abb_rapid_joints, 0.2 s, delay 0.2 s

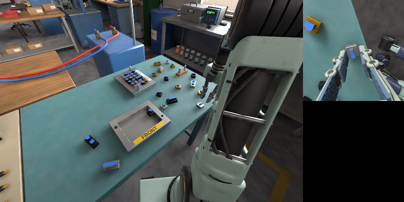R joints 15 20 -14 101 5 60 30, 450 -211 79, -1 0 -100, -88 -48 1, 26. Torso joints 255. Base. Camera 0 128 542, 69 -6 -72, -8 -100 0
MoveAbsJ [15.1,20.2,-14.0,100.8,5.1,60.2,30.5], vmax, fine, tool0;
g_MoveTo 26.4;
Set_torso [255.0];
Set_base [0.0,0.0,0.0];

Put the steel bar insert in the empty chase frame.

MoveAbsJ [14.1,21.1,-13.5,104.3,5.5,55.8,31.6], vmax, fine, tool0;
g_MoveTo 22.3;
